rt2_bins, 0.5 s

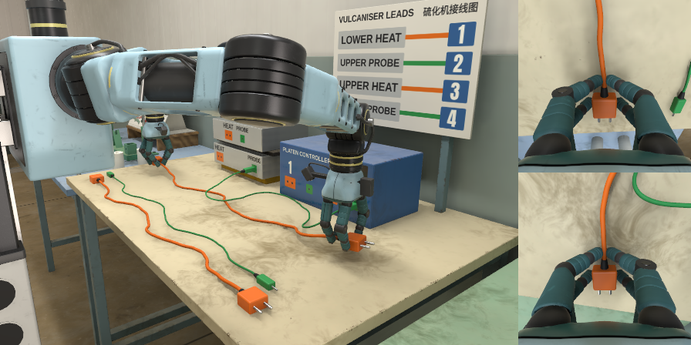R 444 -375 41, 0 0 -100, 96 27 0, 2, tips 19 -9 132, 19 9 132, -19 23 131, -19 -23 131. L 403 411 42, 0 0 -100, -100 8 0, 2, tips 19 8 132, 19 -10 132, -19 -23 131, -19 23 131. Base. Camera -110 -878 375, 56 78 -27, 81 -59 -1

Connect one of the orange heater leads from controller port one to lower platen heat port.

0 115 138 137 128 127 185 255 128 128 128 128 128 128 128 128 128 128 128 128 135 117 131 128 128 80 255 128 128 128 128 128 128 128 128 128 128 128 128 128 128 128
